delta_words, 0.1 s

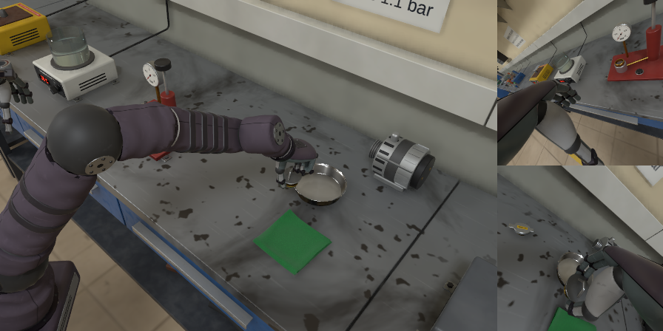R 109 741 752, 4 100 4, 74 -6 67, 30, tips 15 12 140, 24 63 140, 7 50 141, -9 36 58, -23 35 52. L -586 622 862, 0 100 0, 5 0 -100, 114, tips 15 24 137, 21 -109 141, 4 -109 141, -13 -110 136, -28 -111 118. Camera 856, 0 68 73, 100 0 0

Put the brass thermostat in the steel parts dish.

R right 31 down 3 away 39 cw 8 close 15t500507499i500500500m500495498r500500500l500500500 L right 0
